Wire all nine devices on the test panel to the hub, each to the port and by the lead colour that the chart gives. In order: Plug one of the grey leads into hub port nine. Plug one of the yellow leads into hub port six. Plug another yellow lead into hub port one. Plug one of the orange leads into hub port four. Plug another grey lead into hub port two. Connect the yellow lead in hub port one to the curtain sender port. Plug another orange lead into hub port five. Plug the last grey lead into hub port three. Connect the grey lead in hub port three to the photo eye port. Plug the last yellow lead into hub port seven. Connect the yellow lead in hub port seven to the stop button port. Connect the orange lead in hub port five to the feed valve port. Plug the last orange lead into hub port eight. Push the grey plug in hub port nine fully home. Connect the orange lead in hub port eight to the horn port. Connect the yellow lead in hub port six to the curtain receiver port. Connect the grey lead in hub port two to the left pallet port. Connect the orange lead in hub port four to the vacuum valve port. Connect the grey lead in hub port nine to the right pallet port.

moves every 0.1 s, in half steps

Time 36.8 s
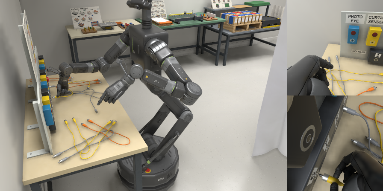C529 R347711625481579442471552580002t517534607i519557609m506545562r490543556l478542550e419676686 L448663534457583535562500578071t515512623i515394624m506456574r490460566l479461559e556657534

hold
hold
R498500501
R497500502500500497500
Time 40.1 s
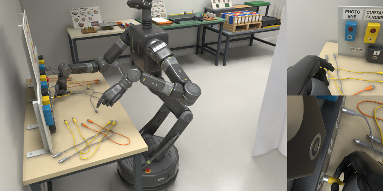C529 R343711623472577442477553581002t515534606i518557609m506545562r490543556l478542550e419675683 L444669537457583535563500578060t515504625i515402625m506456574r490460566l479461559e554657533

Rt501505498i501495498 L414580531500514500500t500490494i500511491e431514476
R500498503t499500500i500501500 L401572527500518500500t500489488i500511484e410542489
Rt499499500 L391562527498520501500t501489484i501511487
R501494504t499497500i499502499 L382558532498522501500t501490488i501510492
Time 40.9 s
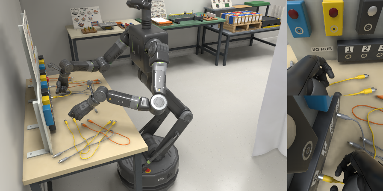C529 R346705625472577442477553582011t515528606i518563608m506545564r490542557l478541551e418675689 L401697549468583546581499558018t517476607i517430608m506456574r490460566l479461559e511674536

R569422581518470514500t502501500m500500506r500497504l500500504e500510599 L399558544498516501500t500498498i501507497m500500498r500499498l500500498
R561422594524458520500i500499500m500500506r500498505l500500502e500500612 L415562542498510501500t500503500i500502500m500499500r499500500l500501500
R552422606528450524500t501500500r500499505l500500502 L440558534500506503500t501498501m500500501r500500501l500500501
R546426610527448527500m500500503 L466548525t500498500i500501500m500500501r500500501l500500501
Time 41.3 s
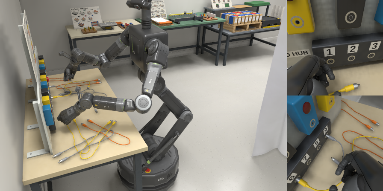C529 R360687645475582448449535579012t517528606i517566608m506544573r490540563l478540556e418676711 L381711558474583549587499549015t517476606i517434607m506456574r490460566l479461559e494678545

R543426610525448531500r500500502 L487528512t500491497i501509496m500500498r500499498l500499498
R542428608521448532500r500500501l500500502 Lt500498500i500500501m500501500r499500500l501500500
R545428609517454530500r500500501e549438662 Li499497502m500500501r500500501l500500501
R545432606512460526500l501500501e564420659 Li499495502
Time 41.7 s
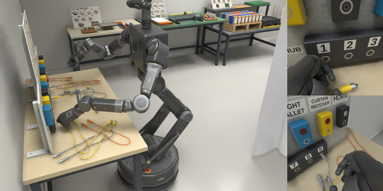C529 R368673668474584451419509558012t517528606i517566608m506544574r490540566l478540558e425667742 L379715559473583549587500549009t517471606i518436608m506457574r490460566l479461559e492679547

R538444583507474517500e561422624
R529458560503488508500l501499501
R515474531500496503500
hold
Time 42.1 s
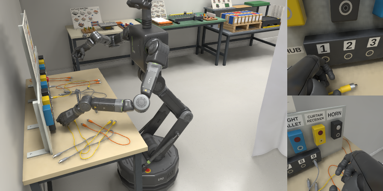C529 R374664681473583451412500548012t517528606i517566608m506544574r490540566l479539559e434654762 L379715560473583549587500549012t517472606i517434608m506456575r490460566l478461560e492679547

hold
hold
hold
R501498502
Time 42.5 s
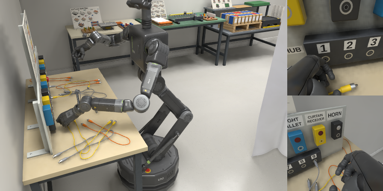C529 R374664681473583450412501548012t517528606i517566608m506544574r490540566l479539560e434654762 L379715559473583549587500549012t517472606i517434608m506456575r490460566l478461560e492679547

L503498498
hold
L503498498
hold
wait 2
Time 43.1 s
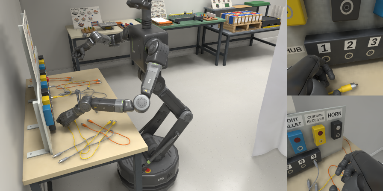C529 R374664682473583450412501548012t517528606i517566608m506544574r490540566l479539560e435653762 L379715559473583549587500549012t517472606i517434608m506456575r490460566l478461560e493679547

L494508509500502500500
L487516519
L485524523500502500500
L487526519499502498500
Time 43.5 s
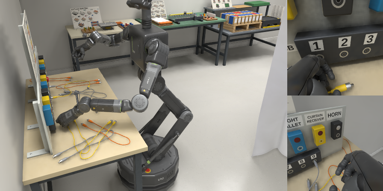C529 R374664682473583450412501548012t517528606i517566608m506544574r490540566l479539560e435653762 L377718562473583549588500548012t517472606i517434608m506456575r490460566l478461560e490680549

L491528514
L495524506
L500518500
L502512499
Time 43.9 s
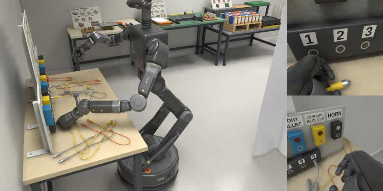C529 R374664682473583450412501548012t517528606i517566608m506544574r490540566l479539560e435653762 L375723564474583549588500547012t517472606i517434608m506456575r490460566l478461560e488681552

L502506499
hold
hold
Lt500497500i500503500
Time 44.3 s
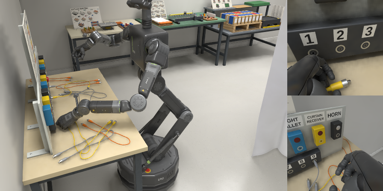C529 R374664682473583450412501548012t517528606i517566608m506544574r490540566l479539560e435653762 L375723564474583549588500547012t517472606i517434608m506456575r490460566l478461560e488681552

Lt500495500i501505500
hold
Li501505500
Li500505500
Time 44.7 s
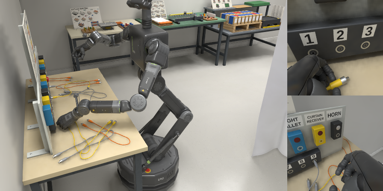C529 R374664682473583450412501548012t517528606i517566608m506544574r490540566l479539560e435653762 L375723564474584548588500547005t518468606i518440608m506456574r490460566l478461560e488681552

Lt499503500i500505500
Lt500496498i501506497m500500499r500500499l501500499
Lt501488494i502511493m500500497r500500497l501500497
L504496499t502482491i503515490
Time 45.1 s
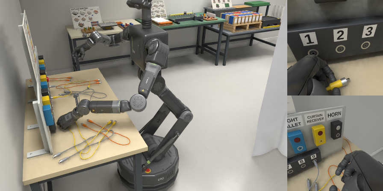C529 R374664682473583450412501548012t517528606i517566608m506544574r490540566l479539560e435653762 L375723564474584548588500547002t518467606i519443607m506456572r490460564l479461558e488681552

L506478498502496499500t502483491m500500497r500500497l501500497
L506468495502484496500t502485493i503513493m500500497r500500497l501500497
L505470494503468490500t501490496i501510495m500500497r500500497
L505482496505454486500t501493497i501508497m500500497r500500497l500500498
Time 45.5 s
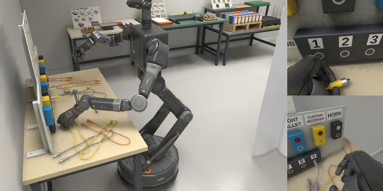C529 R374664682473583450412501548012t517528606i517566608m506544574r490540566l479539560e435653762 L376719563471584546580495560001t517466606i518442607m506456569r490460561l479461555e489682552

L503486498506448488500t502491495i502510495m500500497r500500497l500500498
L504488499506448488500t502489494i502511494m500500497l500500498
L505488496508450487500t502487493i503513492m500500497r500499498l500499498
L505490496508450487500t502486492i503514491m500500497r500499498
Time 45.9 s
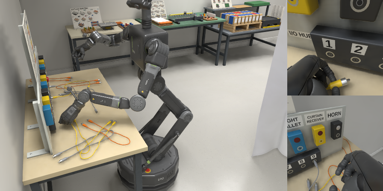C529 R374664682473583450412501548012t517528606i517566608m506544574r490540566l479539560e435653762 L377716562463585538552485584001t517466606i518443607m506456565r490459558l479460552e487686560

L505490496509448489500t502484491i503516490m500499498l500499499
L505490496510448490500m500499498r499499499l500499499e470502534
L504492495513448491500e467492516
L504492495513448491500t503485493i502515492r499499499l500499499e467482502
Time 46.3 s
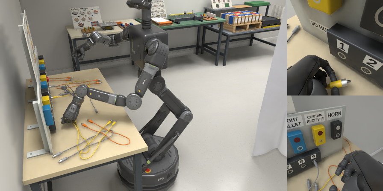C529 R374664682473583450412501548012t517528606i517566608m506544574r490540566l479539560e435654762 L377715561456585530517475595001t516466606i520443607m506455563r490459557l478459551e481686566

L504492495512448493500t503487494i501513493r500499499e468476494
L505492494512450493500t503492496i501509496m500499499e469474491
L506494491514450495500i501508496r500498499e470482502
L505492489515450497500t502492496e470488520
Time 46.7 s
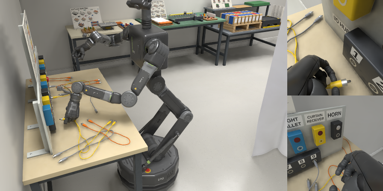C529 R374664682473583450412501548012t517528606i517566608m506544574r490540566l479539560e435654762 L378714559450584520481466592002t517466606i519442608m506454562r490457556l478458551e475682566

L505490489516448498500m500500501r500499500e470492527
L500490483512460499500
L492494476506480498500
L490496475502494499500
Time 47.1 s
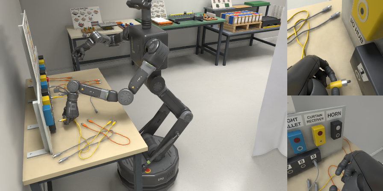C529 R374664682473583450412501548012t517528606i517566608m506544574r490540566l479539560e434654762 L377712555447583514460460583002t516466606i519442608m506454563r490457556l478458551e470680569

L495496486
hold
L502498499
hold
hold
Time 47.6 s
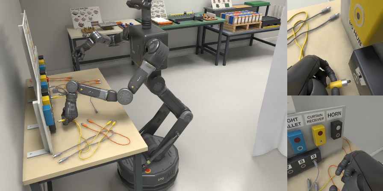C529 R374664682473583450412501548012t517528606i517566608m506544574r490540566l479539560e434654762 L376712554447583514460461583002t516466606i519442608m506454563r490457556l478458551e469679569

L499496498500496503500
L495494496499492506500
L492494496500492503500
L492494496500494503500
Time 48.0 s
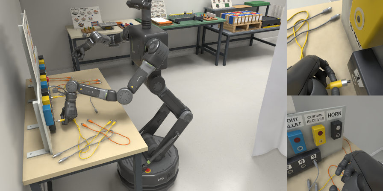C529 R374664682473583450412501548012t517528606i517566608m506544574r490540566l479539560e434654762 L375712554445582512458460581002t516466606i519442608m506454563r490457556l478458551e468678569

L492496496
L494498495500498500500
L494498495
L494498495
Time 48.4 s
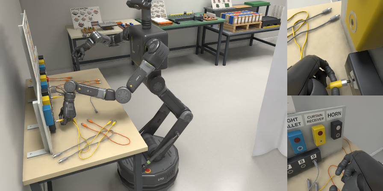C529 R374664682473583450412501548012t517528606i517566608m506544574r490540566l479539560e434654762 L373712553444582510456460581002t516466606i519442608m506454563r490457556l478458551e466677570

L495498496500500503500
L493496498498500504500t502491496i501510495
L492496496498500504500t503489495i502511494
L492496496498502504500t503488494i502513493
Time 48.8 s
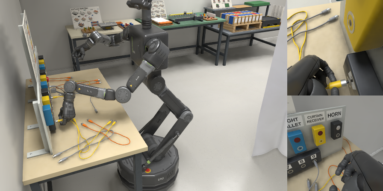C529 R374664682473583450412500548012t517528606i517566608m506544574r490540566l479539560e434654762 L372712553443582510457460581002t515466606i519442608m506454563r490457556l478458551e466677570

L490498497t504486493i502514492
L489496498501502504500t504485492i499516490
Lt505483491i499517489
L489496498498500504500
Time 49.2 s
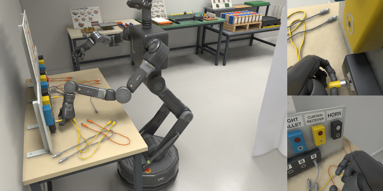C529 R374664682473583450412500548012t517528606i517566608m506544574r490540566l479539560e434654762 L371712552441580510458459581001t514465605i520442608m506454563r490457556l478458551e466677570

hold
L489496498
L488496497501502502500
hold
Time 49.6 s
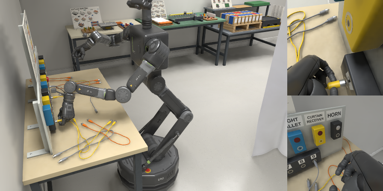C529 R374664682473583450412500548012t517528606i517566608m506544574r490540566l479539560e434654762 L371712552441580509458460581001t514465605i519442608m506454563r490457556l478458551e466677570

L489496495
hold
hold
hold
L497496500
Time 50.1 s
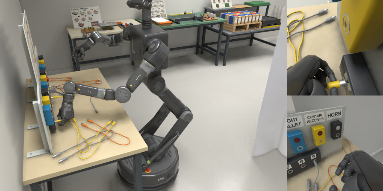C529 R374664682473583450412500548012t517528606i517566608m506544574r490540566l479539560e434654762 L370712552441580509458460582001t514465605i519443608m506454563r490457556l478458551e465676570

L501496502
L504498502
L507498502i503517490
Lt504489495i502511493m500501502r500501502l500501501
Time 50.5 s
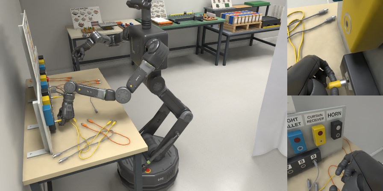C529 R374664682473583450412501548012t517528606i517566608m506544574r490540566l479539560e434654762 L370712552440580509459460582001t515465606i519443608m506454563r490457556l478458551e466677570

L503498500t503499500i500500498m500501506r500502505l501501503
L502496499t503506501i499492499m500503509r500504507l501502507
L504492499t502507502i499492500m500501506r500502507l500501505
L515472504t501508502i499493500
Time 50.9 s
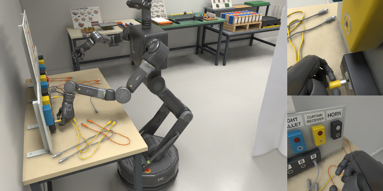C529 R374664682473583450412501548012t517528606i517566608m506544574r490540566l479539560e434654762 L370711552440580510459460582008t518470607i518436607m506457571r490460563l479460556e466677570

L530454508500502500500t500503500i499497501m500499503r500499503l500500502e515504484
L547448513497520500500t500500499r500500502e537508456
L560456521492540499500i500501500e556512437
L562472527490556500500l500500501e565516440
